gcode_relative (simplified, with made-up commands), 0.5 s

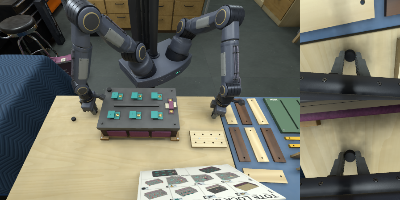R 111 -528 16, 0 0 -100, 81 -58 0, 23. L 536 25 16, 1 0 -100, 63 -78 0, 23. Base. Camera 692 -527 770, -49 33 -81, 57 82 -1

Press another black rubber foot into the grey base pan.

T1 G91 G1 X16.9 Y11.6 Z86.2 A0.0 B0.0 C0.0 S0.0
T2 G91 G1 X-0.1 Y0.3 Z0.1 A0.0 B0.0 C0.0 S0.0
